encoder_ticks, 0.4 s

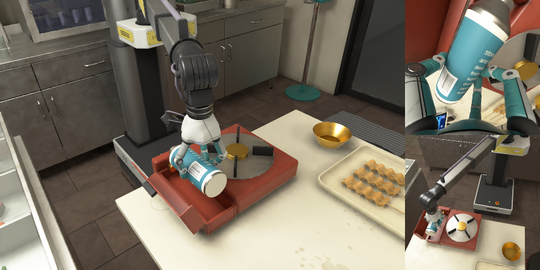R joints 22 252 252 0 -90 -112, 922 -358 141, 0 0 -100, 0 100 0, 49, tips 0 -55 146, 9 19 140, -10 19 140. Torso joints 647. Camera 1392 -685 623, -67 48 -57, 60 80 -4
2301,252,252,2047,1022,773,49,0,-55,146,9,19,140,-10,19,140,647

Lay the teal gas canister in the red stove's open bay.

2301,251,251,2046,1023,774,35,0,-13,136,-3,-3,128,4,-3,128,599
